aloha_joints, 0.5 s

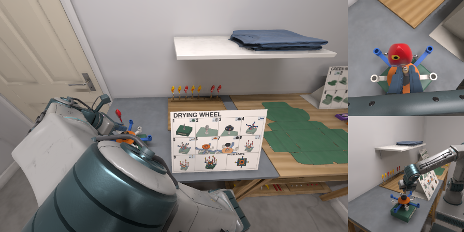R joints -106 29 -57 96 -13 71 98, 373 353 203, 43 -40 -81, -68 -74 0, 11. Torso joints 460. Base. Camera 5 146 616, 72 -4 -69, -5 -100 0
[-1.844, 0.501, -0.999, 1.676, -0.229, 1.237, 1.717, 0.10, 0.460, 0.000, 0.000, 0.000]

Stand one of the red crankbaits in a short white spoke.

[-1.882, 0.645, -0.926, 1.528, -0.139, 1.355, 1.843, 0.06, 0.460, 0.000, 0.000, 0.000]
